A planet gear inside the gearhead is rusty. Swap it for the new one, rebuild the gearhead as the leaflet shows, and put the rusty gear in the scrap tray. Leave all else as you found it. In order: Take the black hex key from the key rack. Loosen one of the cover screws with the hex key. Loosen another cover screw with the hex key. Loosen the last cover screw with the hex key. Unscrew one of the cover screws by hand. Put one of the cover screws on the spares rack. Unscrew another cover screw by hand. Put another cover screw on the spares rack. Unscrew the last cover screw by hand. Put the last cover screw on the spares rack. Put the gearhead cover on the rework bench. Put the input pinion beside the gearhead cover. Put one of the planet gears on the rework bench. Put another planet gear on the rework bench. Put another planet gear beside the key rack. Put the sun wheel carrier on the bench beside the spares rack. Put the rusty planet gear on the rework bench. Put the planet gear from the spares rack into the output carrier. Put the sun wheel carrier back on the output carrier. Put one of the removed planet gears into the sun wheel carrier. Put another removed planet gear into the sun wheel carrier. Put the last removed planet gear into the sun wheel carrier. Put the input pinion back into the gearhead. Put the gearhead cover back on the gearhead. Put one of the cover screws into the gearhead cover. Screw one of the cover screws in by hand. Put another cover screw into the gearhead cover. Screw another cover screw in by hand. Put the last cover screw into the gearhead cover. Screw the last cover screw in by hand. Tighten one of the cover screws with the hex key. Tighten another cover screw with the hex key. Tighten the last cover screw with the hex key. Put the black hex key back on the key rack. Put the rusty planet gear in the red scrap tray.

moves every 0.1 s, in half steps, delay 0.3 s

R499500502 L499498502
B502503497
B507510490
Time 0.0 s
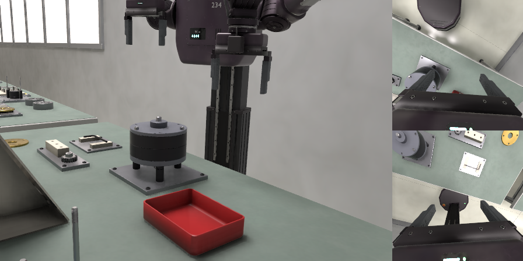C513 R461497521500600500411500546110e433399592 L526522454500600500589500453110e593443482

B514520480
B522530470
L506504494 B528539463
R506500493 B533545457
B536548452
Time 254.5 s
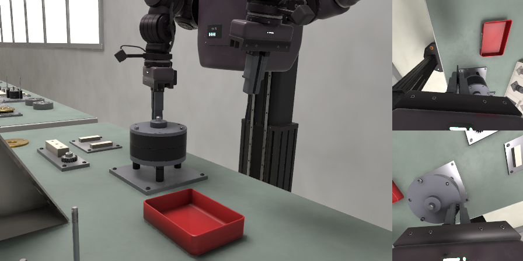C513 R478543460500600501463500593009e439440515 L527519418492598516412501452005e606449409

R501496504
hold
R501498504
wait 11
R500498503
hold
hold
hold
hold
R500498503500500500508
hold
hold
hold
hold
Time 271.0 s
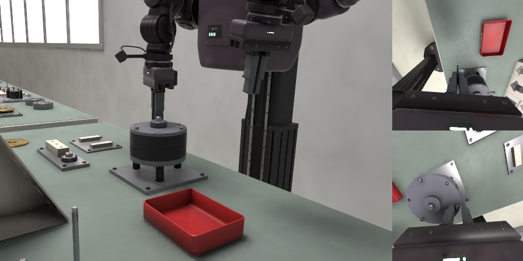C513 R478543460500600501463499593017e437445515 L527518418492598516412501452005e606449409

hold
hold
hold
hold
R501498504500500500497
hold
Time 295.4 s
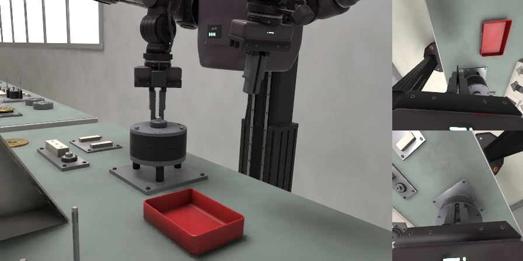C513 R477543460500600501598500518009e434455515 L527518418492598516412501452005e606449409

R500498503500422500500
R500498503500422500500
R500498503500422500500
R500498503500422500500
R500498503500422500500
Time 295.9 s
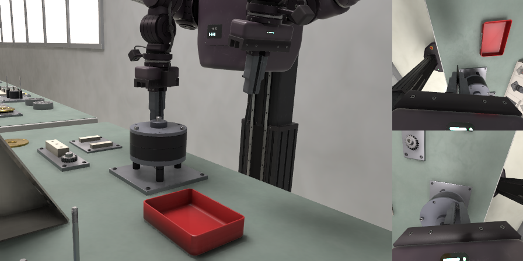C513 R477543460500600501553499585009e435451515 L527518418492598516412501452005e606449409

R500498503500422500500
R500498503500430500500
R500498503500458500500
hold
hold
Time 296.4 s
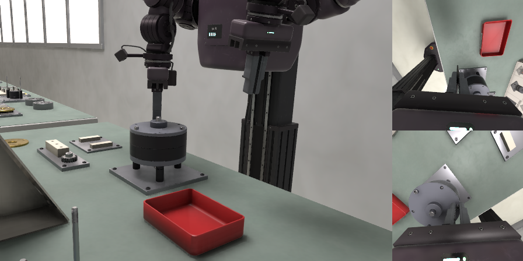C513 R477543460499600501489499599009e436446515 L527518418492598516412501452005e606449409

R500498503500500500500
hold
hold
R500496503
hold
R500498503
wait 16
R500498503500500500507
hold
hold
hold
hold
hold
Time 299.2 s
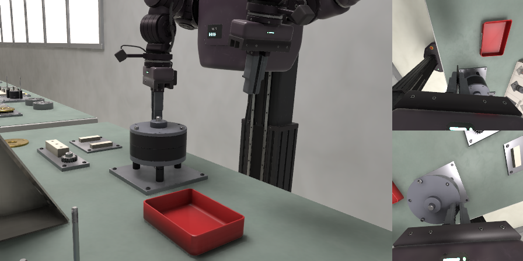C513 R477543460500600501463499593009e437445515 L527518418492598516412501452005e606449409

hold
hold
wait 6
R501500504500508500500
R501500504500530500500
R501498502500552500500
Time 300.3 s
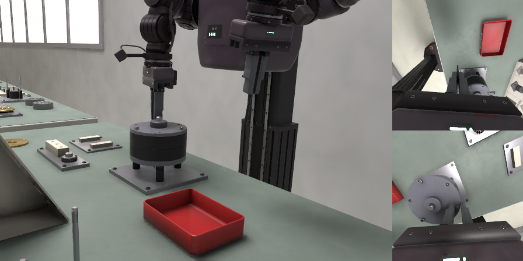C513 R477543460499600501463499593016e437445515 L527518418492598516412501452005e606449409

R501498502498560501500
R501500504498560501500
R501500504500560500500
R500498503500562500500
R500498503500562500500
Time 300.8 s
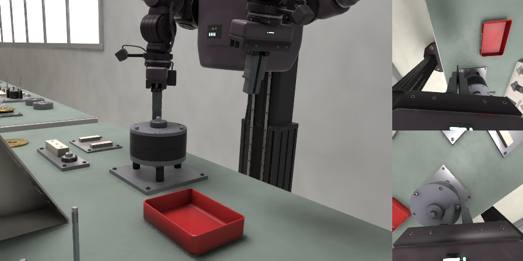C513 R478543460499600501501499600016e436447515 L527518418492598516412501452005e606449409

R501498504500560500500
R502500503500560500500
R502500503500560500500
R500498503498560501500
R500498503498560501500
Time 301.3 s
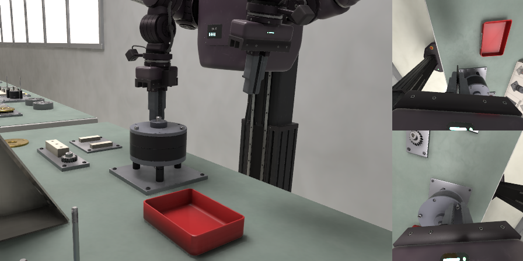C513 R478543460500600501556499583016e434452515 L527518418492598516412501452005e606449409

R500500503500560500500
R500500503500560500500
R500498503500560500500
R500498503501562502500
R500500503501562502500
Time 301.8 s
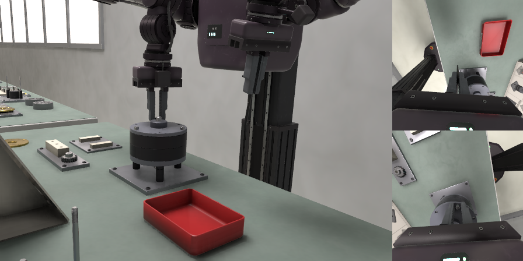C513 R477543460500600501592499538016e433456515 L527518418492598516412501452005e606449409

R502500503500560500500
R501498504500560500500
R501498504498560501500
R501498502498560501500
R501498502500560500500
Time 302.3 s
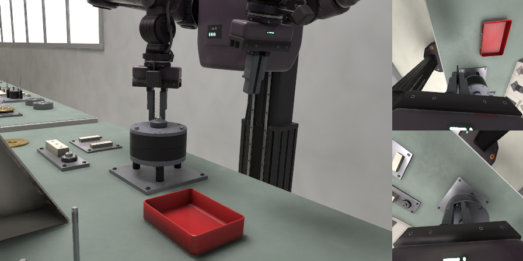C513 R477543460501600501598500481016e433459515 L527519418492598516412501452005e606449409

R501500502500560500500
R501500504500560500500
R501498504500560500500
R500498503500560500500
R500498503500554500500
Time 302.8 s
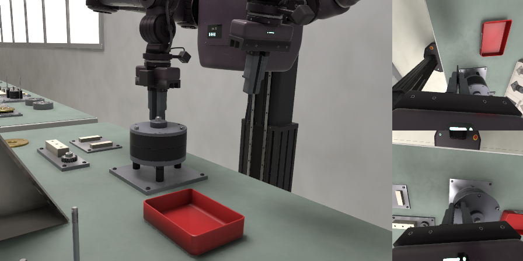C513 R477543460501600501576500435016e432462515 L527518418492598516412501452005e606449409

R502500503500530500500
R502500503
hold
R500498503
hold
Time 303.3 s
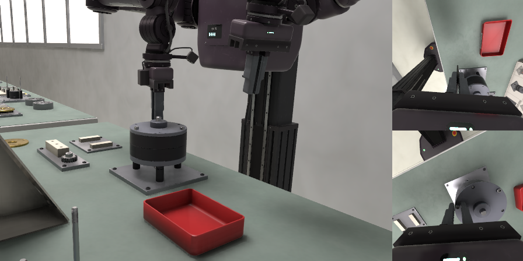C513 R478543460501600501537500407016e432463516 L527518418492598516412501452005e606449409

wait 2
R500498503500500500495
hold
R500500503498500501495
hold
R501498504500500500500
hold
R501498502500500500497
hold
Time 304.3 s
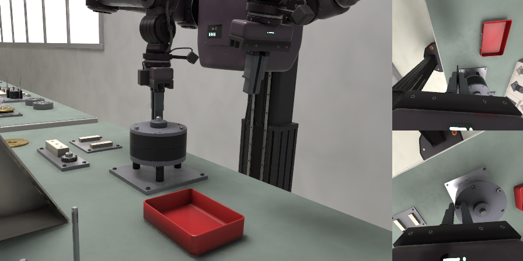C513 R477543460501600500537500407011e432462516 L527518418492598516412501452005e606449409

hold
R500500503500500500497
hold
hold
R500500503500500500497
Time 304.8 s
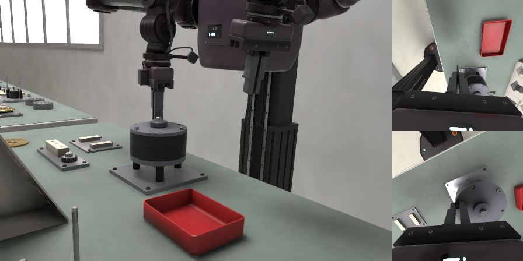C513 R478543460501600501537500407009e432462516 L527518418492598516412501452005e606449409

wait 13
R501498504500490500500
R501498504500460500500
R501498504500434500500
R501498504499424498500
R501498504499422498500
R501498504500422500500
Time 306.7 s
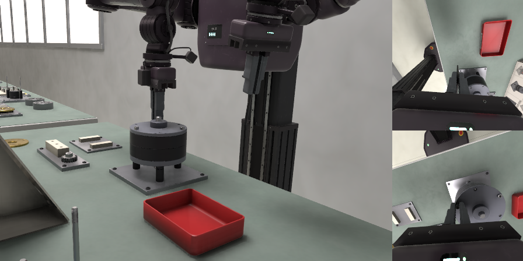C513 R477543460501600501555501416009e433462515 L527519418492598516412501452005e606449409

R500498503500422500500
R500498503500422500500
R500498503499422498500
R501500502499422498500
R500500503500422500500
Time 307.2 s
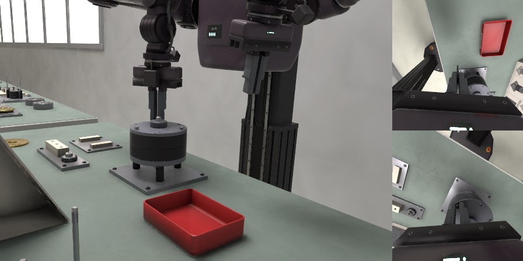C513 R478543460501600501595500469009e433458515 L527518418492598516412501452005e606449409

R500498503500422500500
R500498503499422498500
R500498503499422498500
R500498503500422500500
R502500503500422500500
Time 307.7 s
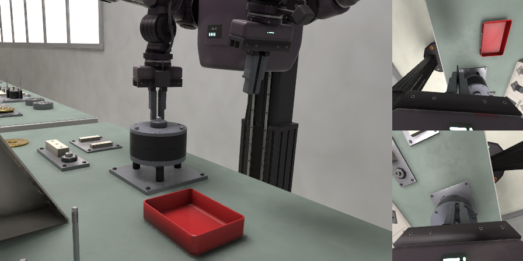C513 R478542460500600502588499548009e434454515 L527519418492598516412501452005e606449409

R501500504500422500500
R500498503499422498500
R500498503499422498500
R500498503500422500500
R500498503500422500500
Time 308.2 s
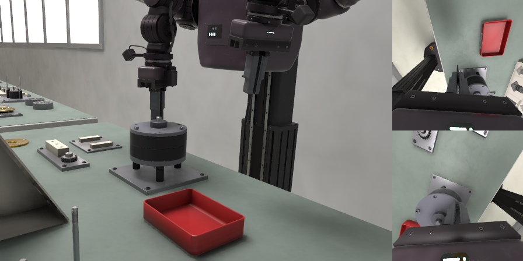C513 R478543460499600501531499595009e435450515 L527518418492598516412501452005e606449409

R501498502500432500500
R500498503500462500500
R500500503500488500500
hold
hold
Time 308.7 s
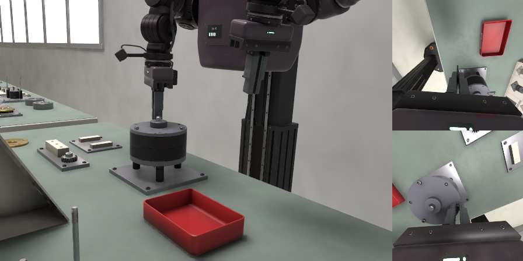C513 R478542460499600501465499594009e437445515 L527518418492598516412501452005e606449409

R500498503500500500500
hold
Re506490498
hold
R501496502e506488498
hold
R500496503
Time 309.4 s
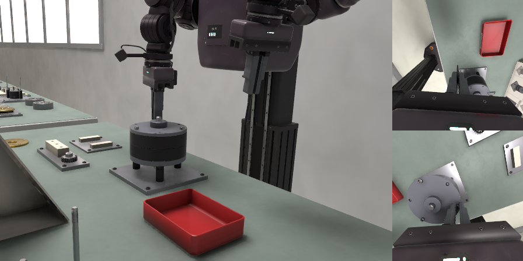C513 R478542460499600501463499593009e437444514 L527519418492598516412501452005e606449409

R500496503e504492499
hold
R501496504
hold
hold
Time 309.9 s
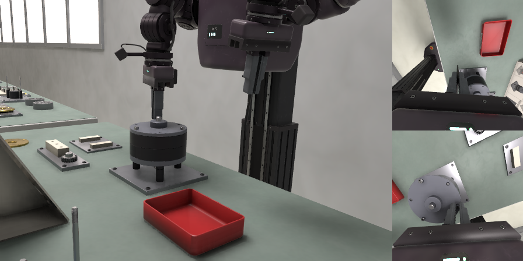C513 R477542460499600501463499593009e438442514 L527519418492598516412501452005e606449409

R501496502
hold
hold
R501500504
hold
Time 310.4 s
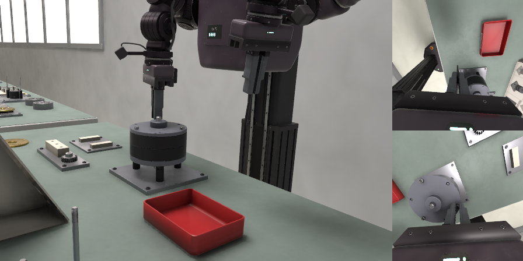C513 R478541460499600501463499593009e439441515 L527518418492598516412501452005e606449409

hold
R500496503
R500494503
R500490503
R500488503
R500482503
R501476504
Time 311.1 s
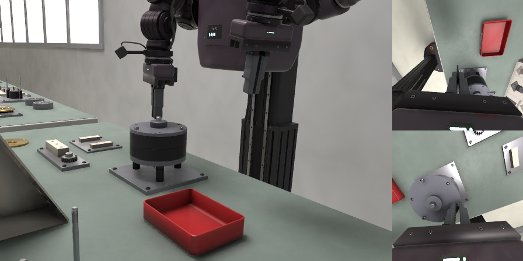C513 R478541460499600501463499593009e439441515 L527518418492598516412501452005e606449409

R501470504
R500468503
R501470502499500498500
R500470503e507474509
R500470503e515464509
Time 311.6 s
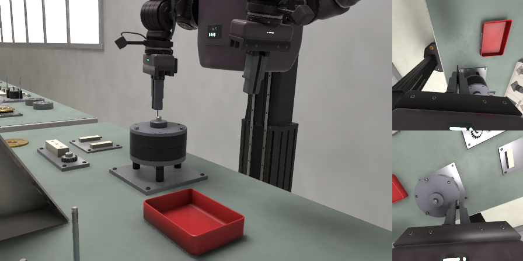C513 R478534460499600501463499593009e439438516 L527518418492598516412501452005e606449409

R501470504
R501470504
R500470503
R500474503
R500482503
